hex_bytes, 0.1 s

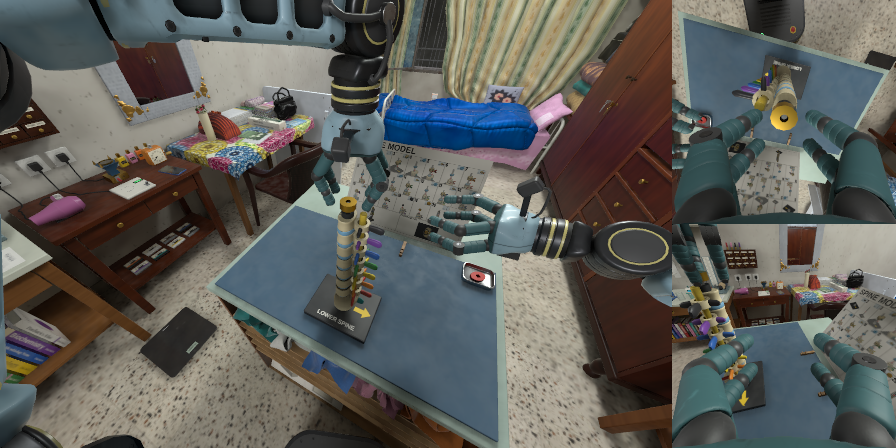R 205 282 319, -75 27 60, 63 0 78, 62, tips 19 -39 131, 19 39 131, -19 39 131, -19 -39 131. L 24 220 309, 0 100 -1, -97 0 24, 44, tips 18 30 131, 19 -30 131, -19 -30 131, -19 30 131. Base. Camera 583, 0 68 73, 100 0 0

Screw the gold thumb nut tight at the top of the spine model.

80080080080080080071C80080080080080080080080080080080080080280B7FE803800734CF28007D47FB80082B8008008307FA8007D4800800800800
